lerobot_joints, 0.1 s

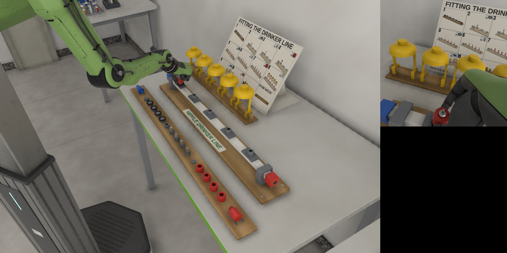R joints 9 9 70 -37 51, 564 -242 101, 27 32 -91, 76 -65 0, 11, tips 15 28 124, 15 65 125, 7 45 63, -11 43 56. Torso joints 937. Base. Camera -457 -821 786, 68 37 -63, 43 -90 -7
{"j1.pos": 9.0, "j2.pos": 9.4, "j3.pos": 69.9, "j4.pos": -36.5, "j5.pos": 50.6, "grip.pos": 12, "thumb_x.pos": 14.6, "thumb_y.pos": 28.3, "thumb_z.pos": 123.9, "index_x.pos": 15.0, "index_y.pos": 64.8, "index_z.pos": 125.1, "middle_x.pos": 6.5, "middle_y.pos": 44.5, "middle_z.pos": 62.7, "ring_x.pos": -10.7, "ring_y.pos": 43.0, "ring_z.pos": 55.5, "t1.pos": 936.7, "forward.pos": 0.0, "left.pos": 0.0, "turn_left.pos": 0.0}

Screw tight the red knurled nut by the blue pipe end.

{"j1.pos": 8.1, "j2.pos": 9.6, "j3.pos": 69.8, "j4.pos": -33.8, "j5.pos": 54.8, "grip.pos": 0, "thumb_x.pos": 17.2, "thumb_y.pos": 41.9, "thumb_z.pos": 120.0, "index_x.pos": 17.1, "index_y.pos": 51.4, "index_z.pos": 120.7, "middle_x.pos": 6.5, "middle_y.pos": 44.6, "middle_z.pos": 62.6, "ring_x.pos": -10.8, "ring_y.pos": 43.0, "ring_z.pos": 55.4, "t1.pos": 936.7, "forward.pos": 0.0, "left.pos": 0.0, "turn_left.pos": 0.0}
